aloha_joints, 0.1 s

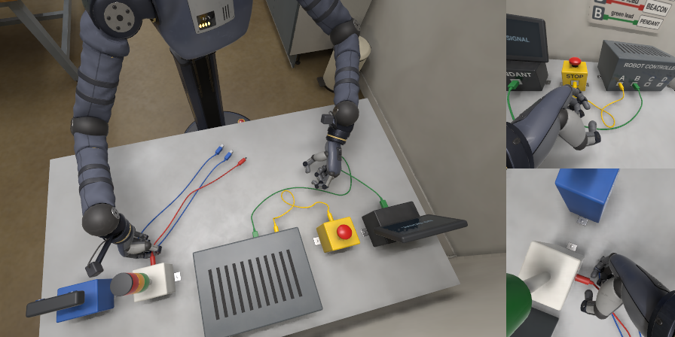R joints 10 40 8 89 42 -89 117, 520 -465 36, 53 51 -67, -27 -65 -71, 14, tips 17 26 107, 18 68 108, 7 43 74, -10 40 66, -22 39 60. L joints 42 35 -58 89 67 -35 41, 582 39 76, -12 -69 -72, -98 17 0, 14, tips 17 -27 106, 17 -68 108, 6 -44 74, -10 -40 66, -21 -40 59. Torso joints 781. Base. Camera 710 -274 826, -31 23 -92, 55 84 2
[0.736, 0.610, -1.005, 1.549, 1.163, -0.618, 0.713, 0.15, 0.017, -0.027, 0.106, 0.017, -0.068, 0.108, 0.006, -0.044, 0.074, -0.010, -0.040, 0.066, -0.021, -0.040, 0.059, 0.167, 0.703, 0.137, 1.558, 0.726, -1.550, 2.047, 0.15, 0.017, 0.026, 0.107, 0.018, 0.068, 0.108, 0.007, 0.043, 0.074, -0.010, 0.040, 0.066, -0.022, 0.039, 0.060, 0.781, 0.000, 0.000, 0.000]

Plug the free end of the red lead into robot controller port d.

[0.735, 0.611, -1.005, 1.551, 1.161, -0.618, 0.716, 0.15, 0.017, -0.027, 0.106, 0.017, -0.068, 0.108, 0.006, -0.043, 0.074, -0.010, -0.040, 0.067, -0.021, -0.040, 0.059, 0.132, 0.738, 0.162, 1.592, 0.765, -1.560, 2.055, 0.15, 0.017, 0.026, 0.107, 0.018, 0.068, 0.108, 0.007, 0.044, 0.073, -0.010, 0.040, 0.066, -0.021, 0.039, 0.059, 0.781, 0.000, 0.000, 0.000]
